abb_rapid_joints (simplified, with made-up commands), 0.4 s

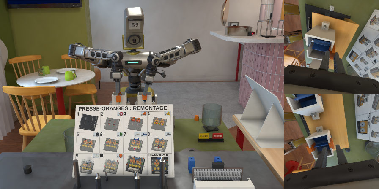R joints 115 28 -102 104 111 -86 -17, 401 -78 289, 0 -1 -100, 100 -1 0, 26. L joints 122 37 -115 110 119 -64 153, 400 85 271, 0 -26 -97, 100 0 0, 14. Torso joints 350. Base. Camera 1909 116 762, -95 -3 -31, -3 100 -2
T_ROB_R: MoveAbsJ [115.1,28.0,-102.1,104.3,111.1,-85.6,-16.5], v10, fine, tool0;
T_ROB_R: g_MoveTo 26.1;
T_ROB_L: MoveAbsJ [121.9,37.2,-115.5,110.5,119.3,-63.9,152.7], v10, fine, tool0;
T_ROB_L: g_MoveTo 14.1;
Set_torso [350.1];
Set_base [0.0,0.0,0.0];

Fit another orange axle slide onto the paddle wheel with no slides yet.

T_ROB_L: MoveAbsJ [120.9,37.3,-116.2,111.2,118.0,-62.6,153.1], v30, fine, tool0;
T_ROB_L: g_MoveTo 8.1;
Set_base [-0.2,0.0,0.0];
